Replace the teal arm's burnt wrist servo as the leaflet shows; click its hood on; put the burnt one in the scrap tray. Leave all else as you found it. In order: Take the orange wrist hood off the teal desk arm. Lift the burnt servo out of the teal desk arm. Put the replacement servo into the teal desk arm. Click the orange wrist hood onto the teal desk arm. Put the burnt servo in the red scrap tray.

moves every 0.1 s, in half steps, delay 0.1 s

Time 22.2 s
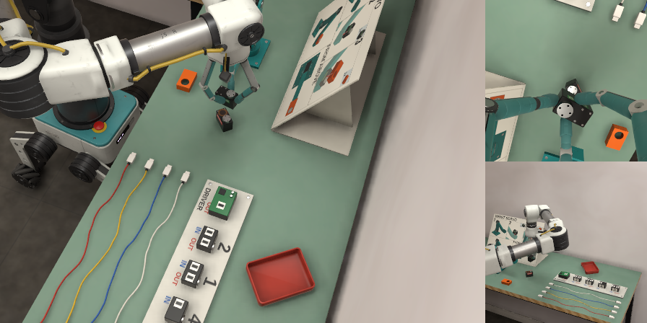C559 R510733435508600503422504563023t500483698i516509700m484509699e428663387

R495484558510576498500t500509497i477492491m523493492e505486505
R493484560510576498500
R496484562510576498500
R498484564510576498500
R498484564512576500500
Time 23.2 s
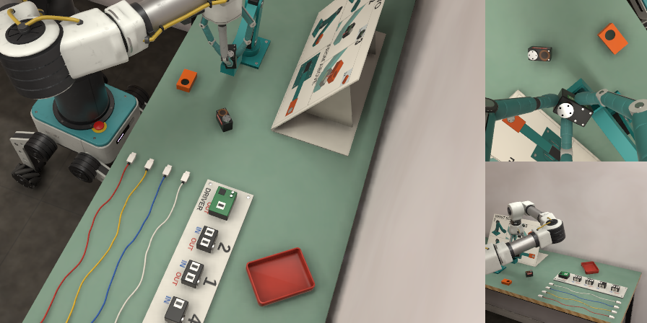C559 R509727458515599506514492599023t500484698i516509700m484510699e436657393

R498516531508534498500
R497520517504518499500
R497516507t500508498i476493491
hold
R498502502
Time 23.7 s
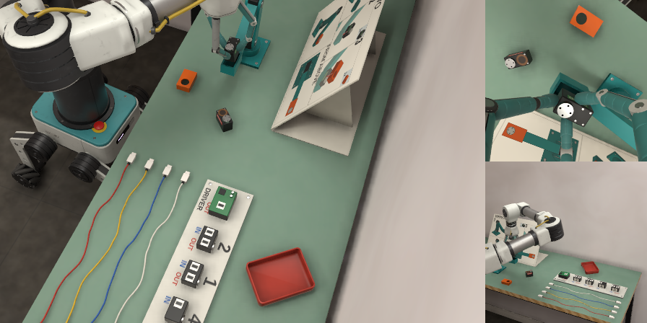C559 R509730463516598507533488594023t500483698i516510700m484510699e437657394

hold
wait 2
R498500502
R498504502
R498508502
R498508502
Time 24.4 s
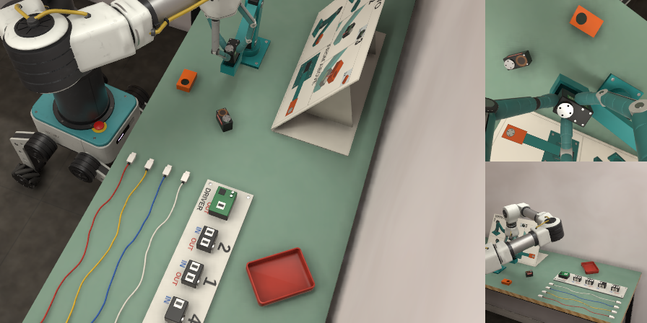C559 R509731463516598507533488594023t500483698i516510700m484510699e437657393

R498506502t500507499
R496502501
R492502500
R492500500
R494502501498500502500
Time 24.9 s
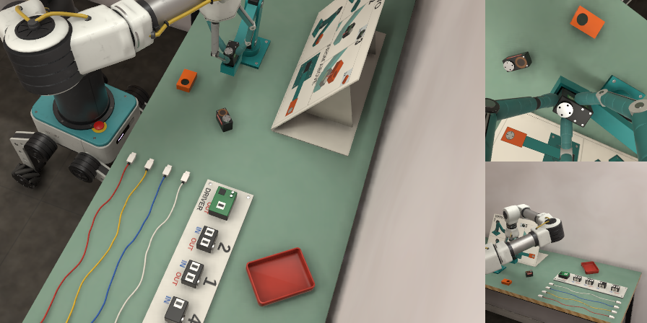C559 R509733463516598507533488594023t500483699i516510700m484510699e436658393

R498504502497500507500
R503506506496500513500
R507510505495500517500
R509512504495500517500
R509512506495500517500
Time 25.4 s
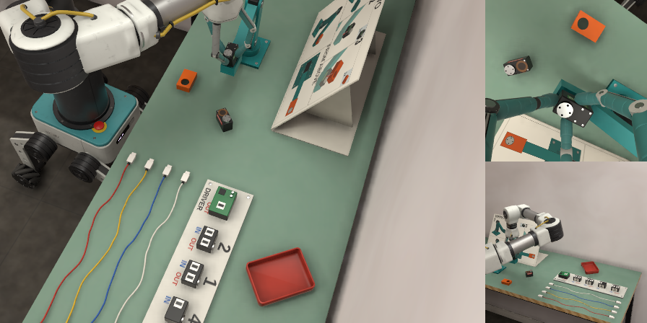C559 R509734462510599505534492594023t500483699i516510700m484510699e441658396

R507512507497500517500i476493491m524493492
R505510505496500513500
R503512504
hold
hold
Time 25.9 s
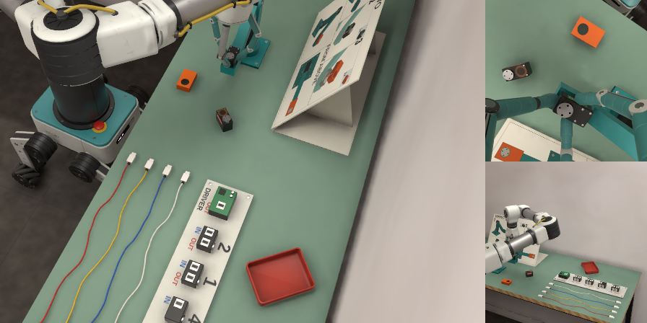C559 R509737463501600503534497594023t500483699i516510700m484510699e445659399

hold
Rt500504499i484495495m516496495
Rt500501500i496499499m504499499
R500496502t500499500i501500500m499500500
R500490502t500498500i501501500m499501500
R498482502t500498500i501501500m499501500
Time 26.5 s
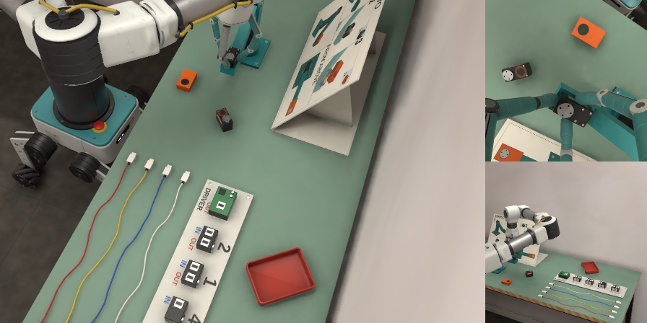C559 R510737463501600503534497594026t500482699i518511700m482511700e445659399

R499472504t500497500i501501500m498501500
R493456505t500493500i505503500m495503500
R483446507t500488500i510505500m491505500
R450454514t500485500i513507499m487507499
R416474520498500500500t500486500i512506499m489506499
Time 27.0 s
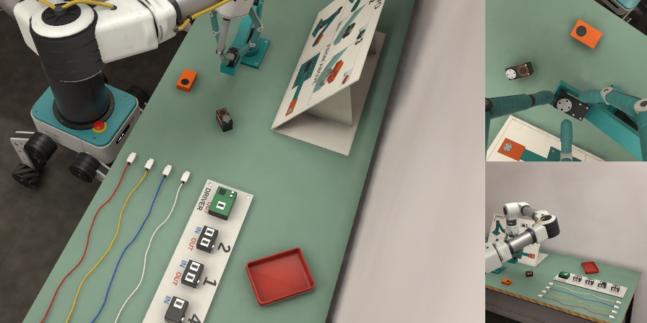C559 R508731463501600503534497594046t500471699i525515700m474515700e444655399

R393504527496500501500m493504500
R389532528
R401564525496502503500e477520478
R420592520e489532484
R446610515498500502500
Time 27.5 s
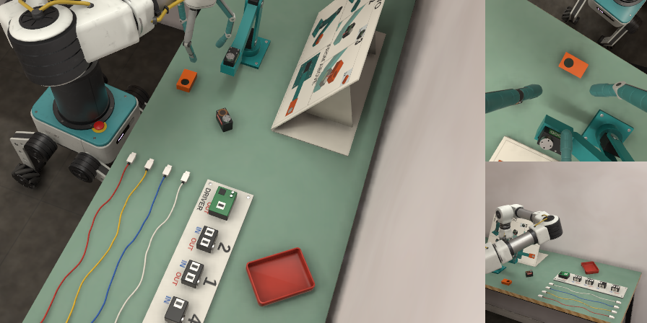C559 R489735467501600500535499594068t500460699i535520699m465520700e438657394

R465618511
R481608508
R491590506
R497558505
hold
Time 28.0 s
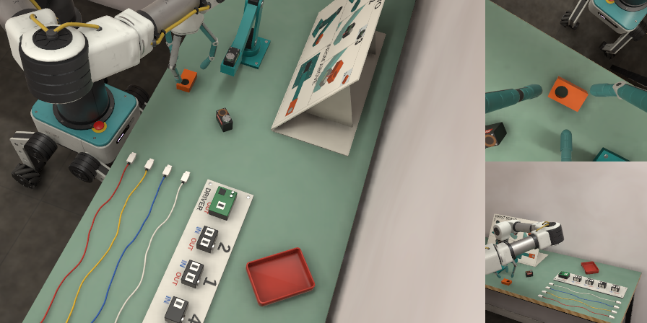C559 R483756469500600500535500594068t500460699i535520699m465520700e440666394

hold
R498502502
hold
hold
R500506498t500503500i498499500m502498500
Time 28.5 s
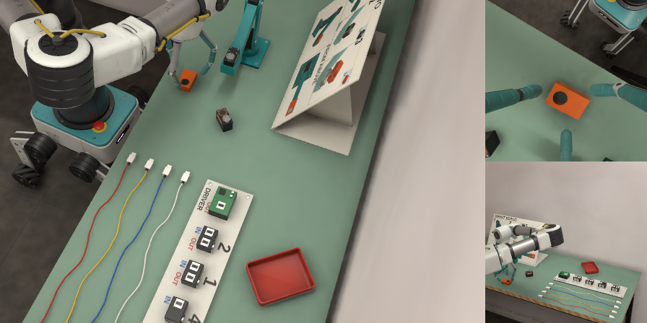C559 R483759469500600500535500594068t500460699i535520699m465520700e440667394

R499514496500498500500t500505500i496498500m504497500
R499524496500496500500m504497500
R497530496t500505500i496498500m505498500
R498530498t500505500i496498500m505498500
R498526500t500505500i496498500m505498500
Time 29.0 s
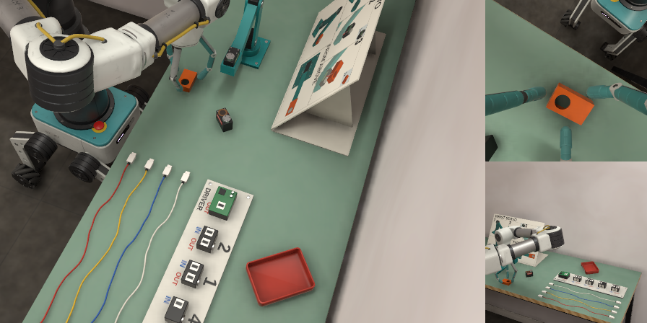C559 R483763468500600500533500594054t500467699i530517699m471517700e440670393

Rt500505500i496498500m505497500
Rt500505500i496498500m504497500
Rt500505500i496498500m504497500
Rt500505500i496498500m505497500
Rt500505500i496498500m505497500
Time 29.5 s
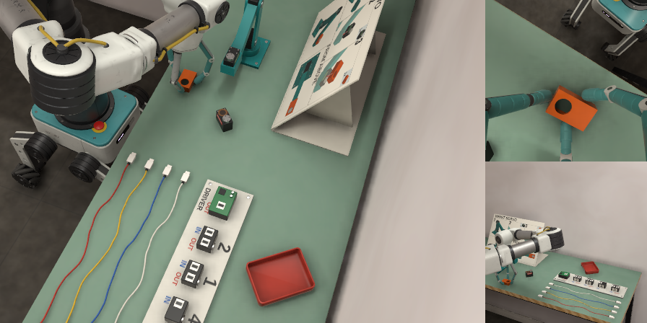C559 R483765468500600500533500594039t500475699i524514699m478513700e440671393

Rt500500501i496498500m501500500
Rt500504499i495497499m506496498
Rt500512496i486491495m516491494
Rt500514495i483490494m519490493
hold
R498494502t500511497
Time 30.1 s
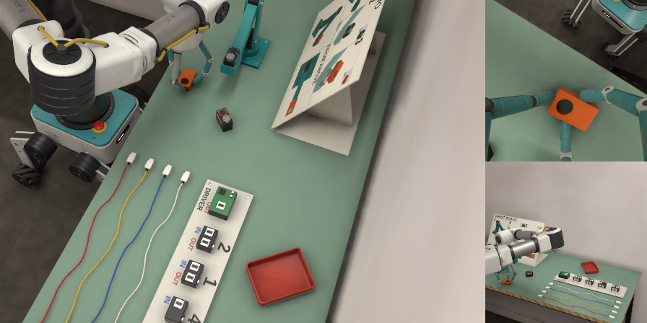C559 R483765468500600500533500594034t500479698i522513699m480512699e440671393

R498486502
R498476502
R498468502
R500462502e491478496
R500458502e491474498
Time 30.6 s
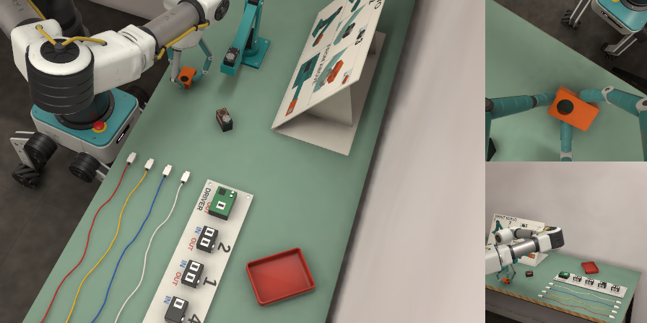C559 R483762468500600500533500594034t500479698i522513699m480512699e440669393

R500458502
R498462502i483492494
R498474502
hold
hold
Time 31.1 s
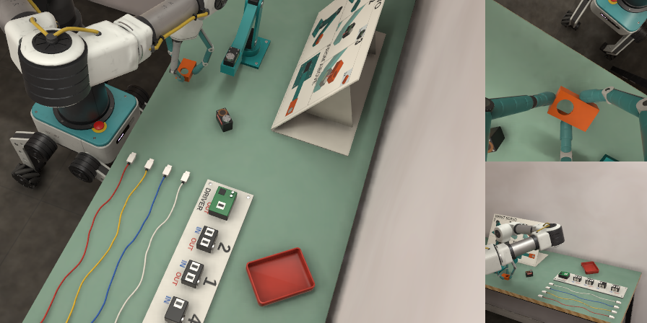C559 R483755468500600500533500594034t500479698i522513699m480511699e439665393

hold
hold
R500474502
R502446502
R510416500500500498500
R524398497501500496500
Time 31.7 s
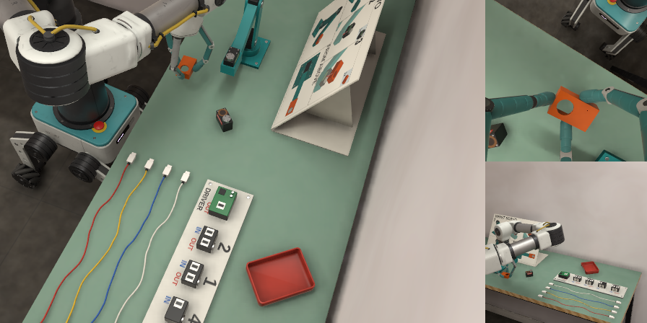C559 R484751467500600500533500594034t500479698i522513699m480511699e438662393

R549398492502502489500
R573408486503502485500
R592422482505504483500
R600436481504504481500e496482503
R590456482505504483500e496490501
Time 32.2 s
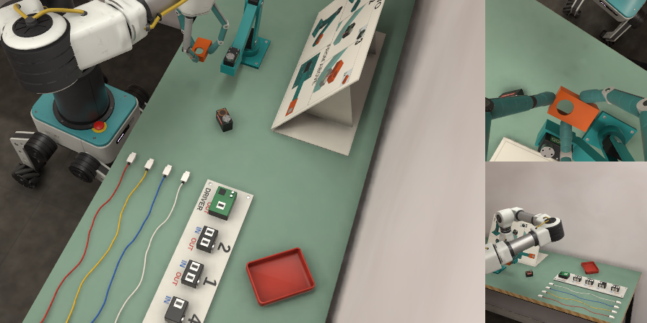C559 R496733465508600502534495594034t500479698i522513699m480511699e436656394

R571476486503502485500
R545498491502502489500
R524512495
R508514500i483492495m518492494
hold
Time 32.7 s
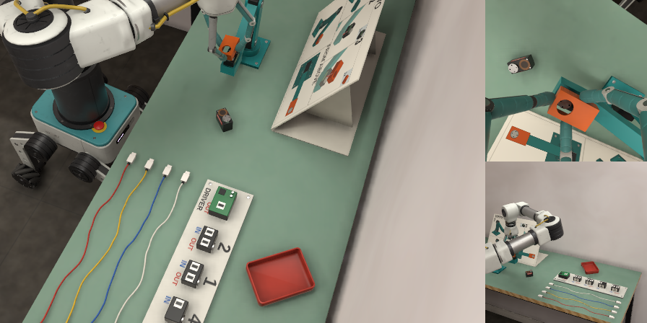C559 R508731462516599504535490593034t500479698i522513699m480511699e437656394

hold
hold
hold
R500500502
R500504502500500498500
R500508502
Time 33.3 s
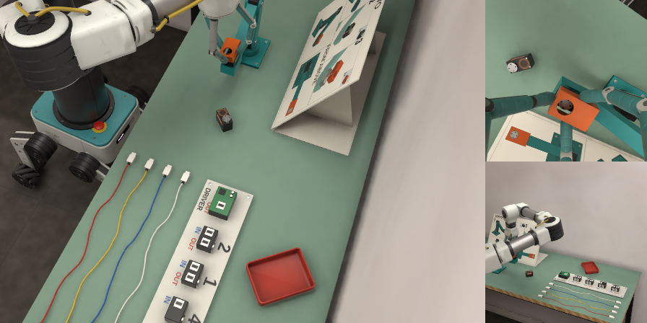C559 R509731462516599504535490593034t500479698i522513699m480512699e437656394

R498508502
R500506502
R503504504
R505502505
R505500507
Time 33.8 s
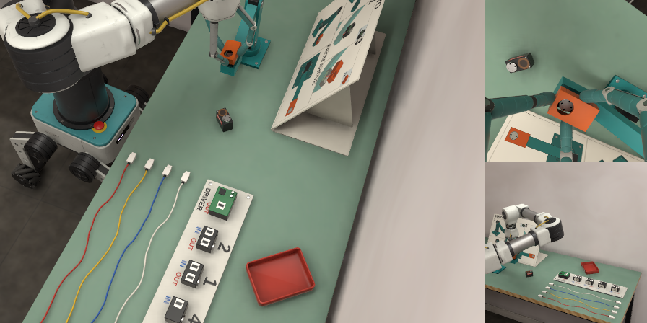C559 R509733462517598504535490593034t500479698i522513699m480512699e437657394

R507502507500500502500t500510497i482493494
R507504507498500511500
R507508505497500517500
R507512505496500521500
R505514505496500521500t500512497i480491494m521491493
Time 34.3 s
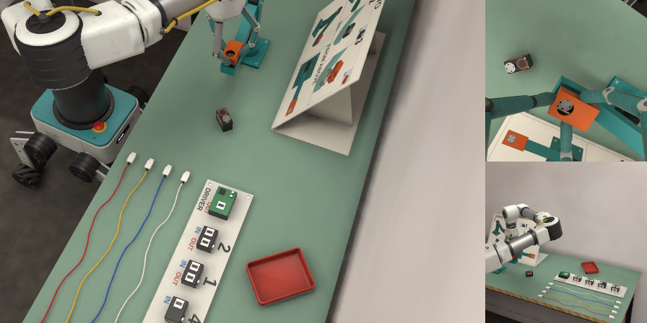C559 R510735463510599503535494593034t500479698i522514698m480512699e442658397

R503512504495500517500t500509498i482492495m519492494
R501510504
R500506502497500507500
Rt500511497i480492494m520491494
R498500502
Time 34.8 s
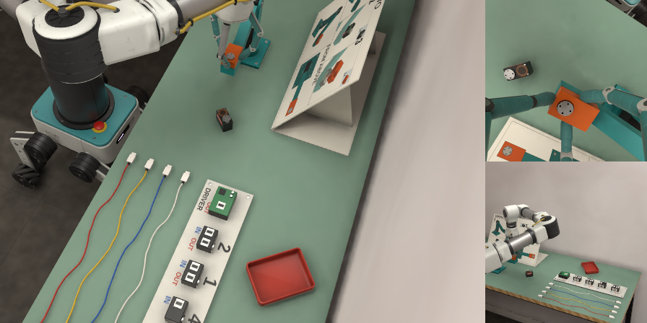C559 R510736463501600501536498593034t500479698i522513698m480512699e446658400

hold
Rt500512496i478490493m522490492
Rt500514496i476489492m525488491
R498500502t500523492i466483486m535482485
R498502500t500533486i453475476m548475475
R498506498t500534486i452475475m549475474
R498514500
R498520500t500532487m549475473
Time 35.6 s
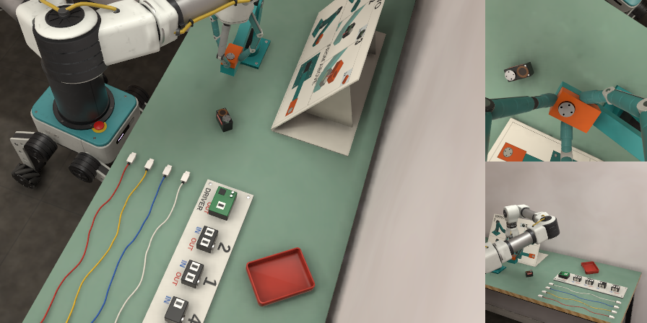C559 R510737462501600501536498593031t500482697i521513698m481512699e445658400

R498528500i452475475
R498532500
R498532500t500533486i455473477m546473475
hold
R501524504
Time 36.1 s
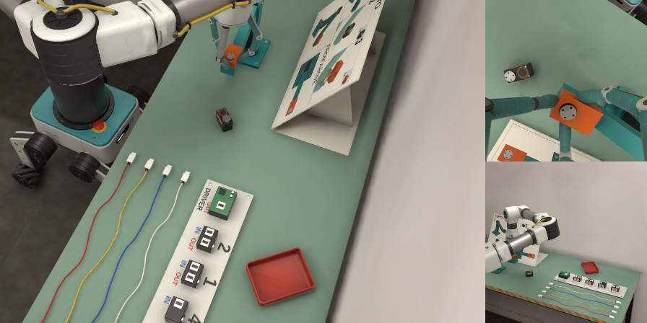C559 R510738462502600501536498593028t500484695i521511697m481509698e445659399

R501518506
R501508506
R501500506
R499494506
R499490506
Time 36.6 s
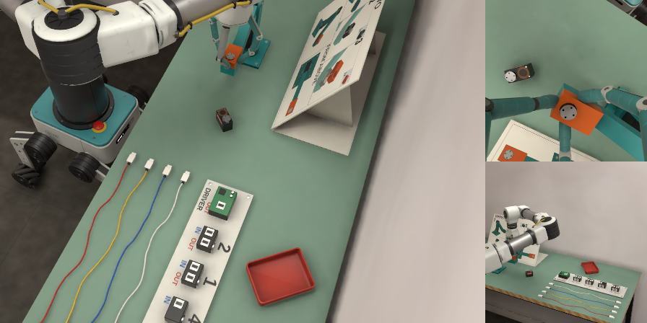C559 R510738462501600501536499593028t500484695i521511697m481509698e446659400

hold
hold
hold
hold
R501490506
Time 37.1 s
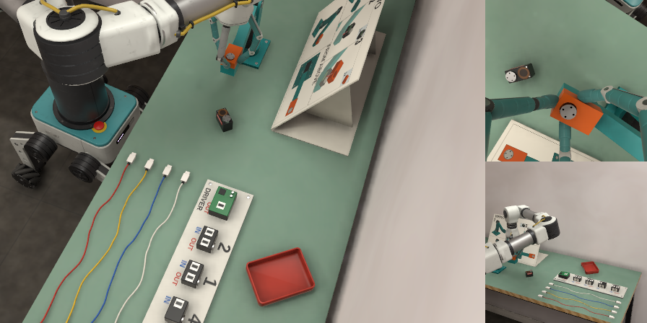C559 R510738462501600501536499593028t500484695i521511697m481509698e446659400

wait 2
Rt500524492i465481485m536481484
R499488506t500508497i487493496m513493496
R499484504t500499500i501500500m499500500
R501482504i501501500m499500500
R501476504t500499499i501501499m499501499
R498474502500498500500t500499500i501502500m499502500
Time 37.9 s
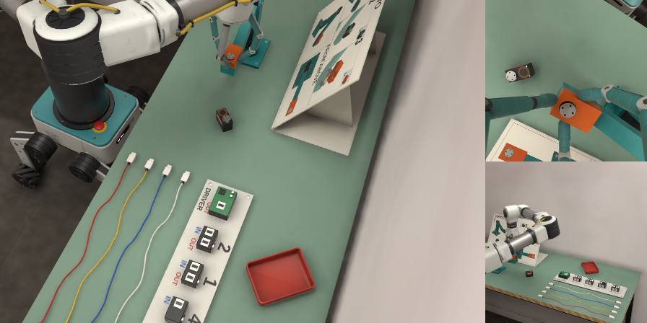C559 R510735462501600501536499593034t500480696i524511698m478510699e445658400

R498468492500490500500t500494501i504504500m495505500
R498466478500478500500t500488502i507506501m492506500
R497474456500458500500t500488502i505504501m493505500
R496486438498442500500t500492502m496503501
R495500423498430500500
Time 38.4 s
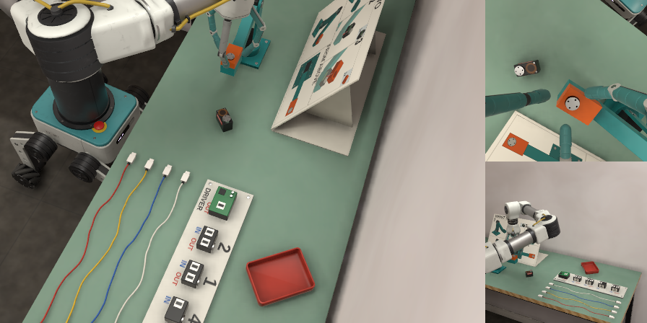C559 R510730458501600501522498597054t500468698i530517699m471516699e442657397

R495510420498424500500t500498501e459520465
R494530418498422500500e461526467
R495552422498426500500
R496582438498440500500
R497604456498456500500
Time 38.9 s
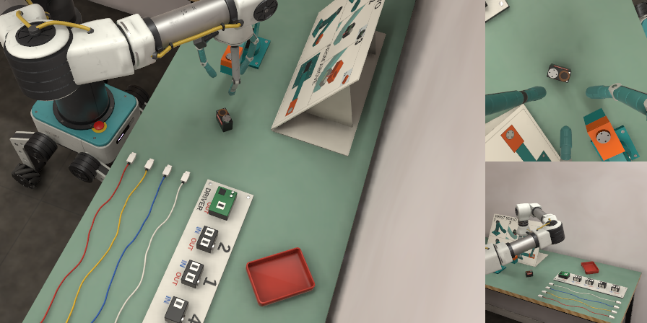C559 R509736442500600501472499596057t500465699i530517699m470517700e434663391

R497606476
R498594490
R498560498i500501501
R498532502
hold
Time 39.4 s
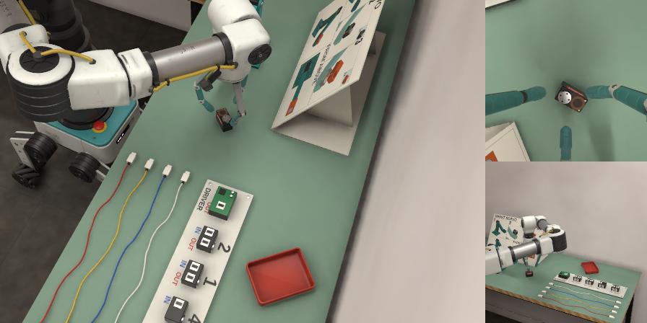C559 R508754437500600500458500591057t500465699i530518699m470517700e434671389

hold
R498500502
hold
Rt500503500i497498500m503499500
R498506502t500505500i495497500m505498500
R499514504t500505500i495497500m504498500
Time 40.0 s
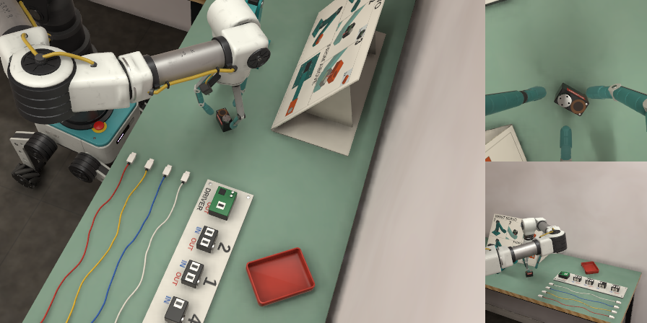C559 R508755437500600500459500591054t500467699i529517700m471517700e434671389

R499524504500502500500t500505500i495497500m504497500
R499530504t500505500i495497500m504497500
R499530504t500505500i495497500m504497500
R499524504t500505500i495497500m504498500
R499516504t500505500i495497500m504498500
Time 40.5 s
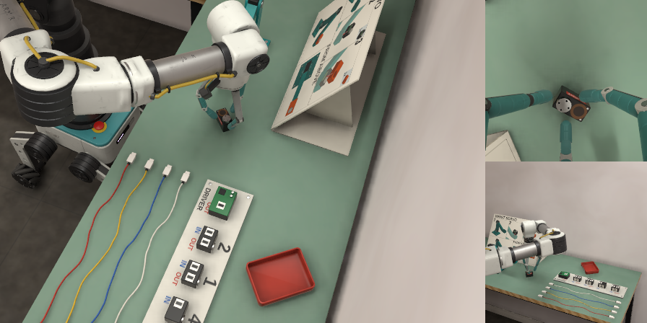C559 R508760437500600500459500591036t500475699i520512700m478512699e435674389

Rt500505500i495497500m504498500
Rt500505500i495497500m504498500
Rt500499500i499499500m501500500
Rt500505498i492495497m507496497
Rt500511496i485492494m515492495
Rt500516495i480489492m520489493
hold
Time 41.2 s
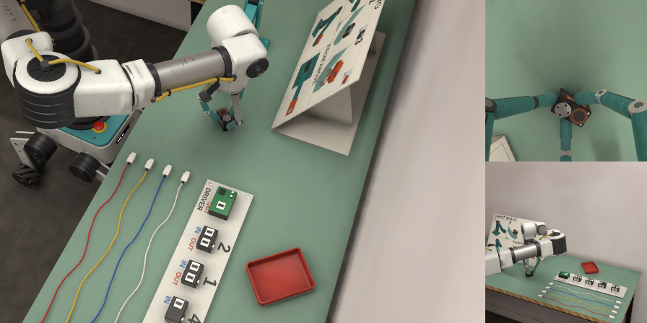C559 R508762438500600500459500591024t500482698i515508699m483510699e435674389

Rt500508498i486493495m513493496
R498496502
R498492502
R498484502
R500474502
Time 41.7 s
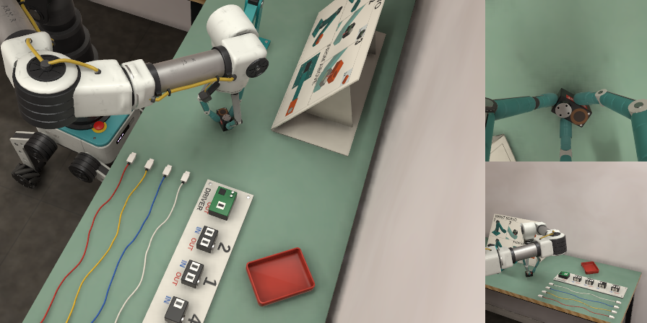C559 R508761438500600500459500591024t500482699i515509699m482510699e435674389

R498466502e498482500
R498462502
R498458502
R500458502
R500462502
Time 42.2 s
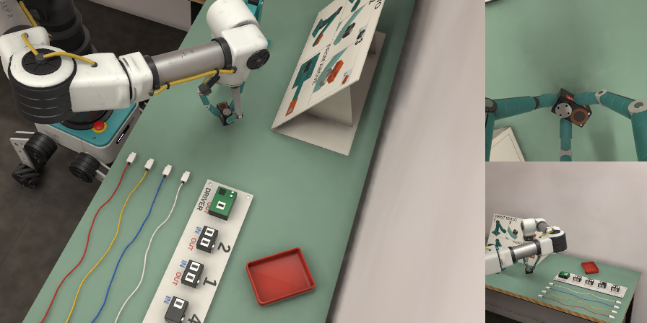C559 R508754437500600500459500591024t500482699i515509699m482510699e434670389

R498474502
R498484502
hold
hold
Ri486494495
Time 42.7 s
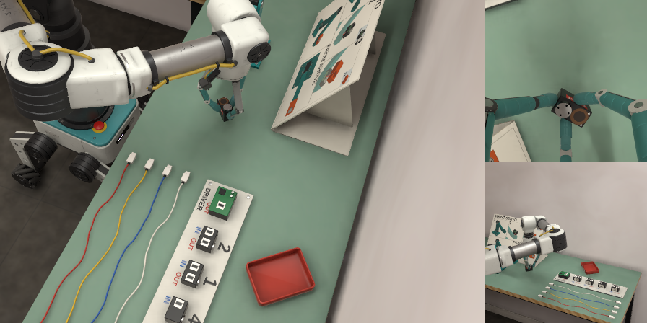C559 R508751437500600500459500591024t500482699i515509699m482510699e434669389

hold
R500496500
R503490483498504498500
R508482460498508498500i486494495m514494495
R516482426499516496500
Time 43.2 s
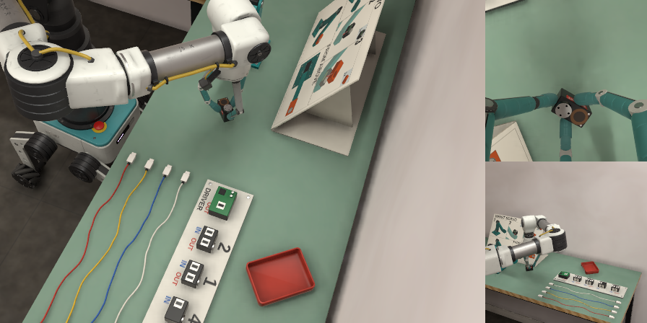C559 R509750434501600500462501592024t500482699i515509699m482510699e433669389

R521488400499520494500
R524494381499524494500
R526496373498524492500
R525496369498526492500
R527498368498526492500
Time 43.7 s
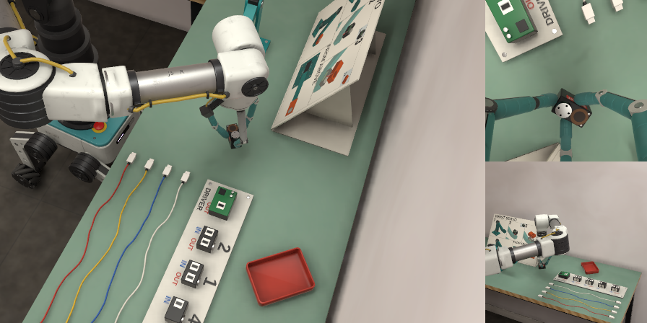C559 R514749412504600499475502597024t500482699i515509699m482510699e426670385

R527498368498526492500e482504491
R527496368498526492500
R527496368498526492500
R527496368498526492500
R527498368498524490500
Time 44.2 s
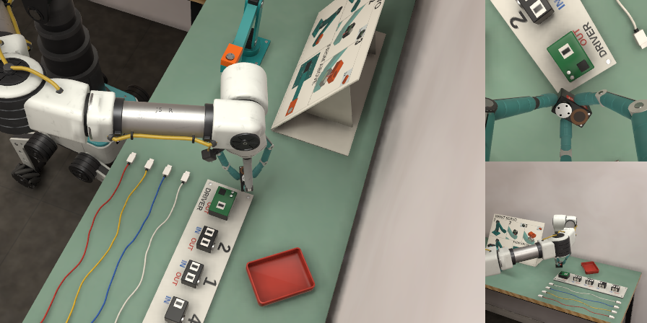C559 R520749385509600498493502600024t500482699i515509699m482510699e424671384

R527496368498524490500t500509497i483493494m517493494
R525496369498526490500t500511497i481492493m519492494
R525496369498526492500t500512496i480491492m520491492
R528496370498526492500
R527498375498524492500i479490492
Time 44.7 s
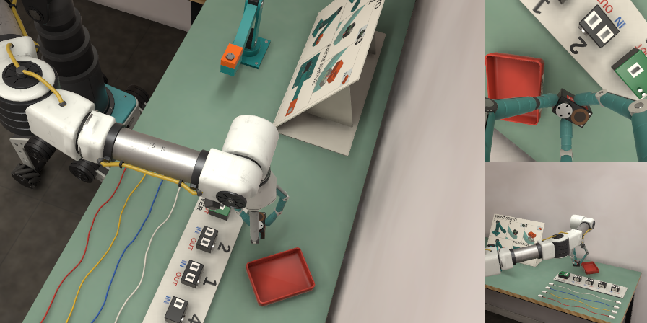C559 R526749358514599497510502599024t500483698i515509699m483510699e430674387

R521508396498520492500t500511497
R515514422499516494500
R507514454
hold
R499500494498502498500t500506499i485494495m514494496
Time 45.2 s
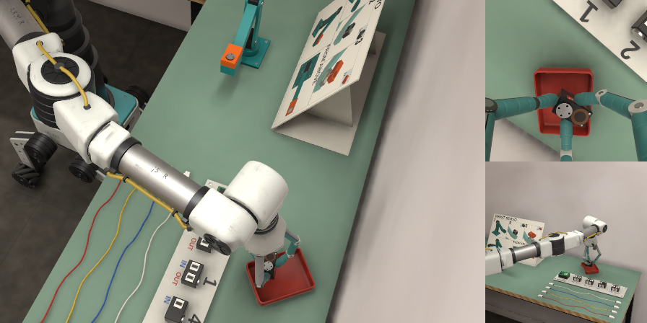C559 R530752343516599496520501598024t500483698i515509699m483510699e440678393

hold
hold
Rt500507498m515494495
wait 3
R495494507
hold
